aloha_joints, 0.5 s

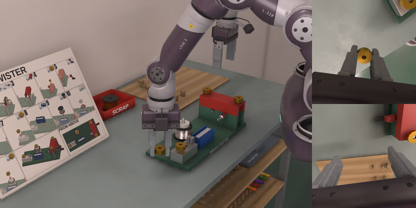R joints 32 19 11 117 1 33 -14, 350 -365 173, 0 1 -100, 32 95 1, 94. L joints -3 25 28 95 -1 32 111, 448 170 108, 0 1 -100, -96 -29 0, 28. Torso joints 691. Base. Camera 194 1313 790, 21 -88 -43, -97 -23 2
[-0.053, 0.442, 0.493, 1.657, -0.023, 0.550, 1.933, 0.30, 0.552, 0.330, 0.190, 2.043, 0.015, 0.576, -0.240, 1.00, 0.691, 0.000, 0.000, 0.000]

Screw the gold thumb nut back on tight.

[-0.054, 0.441, 0.493, 1.657, -0.025, 0.551, 1.934, 0.20, 0.588, 0.337, 0.189, 2.032, 0.000, 0.580, -0.238, 1.00, 0.691, 0.000, 0.000, 0.000]
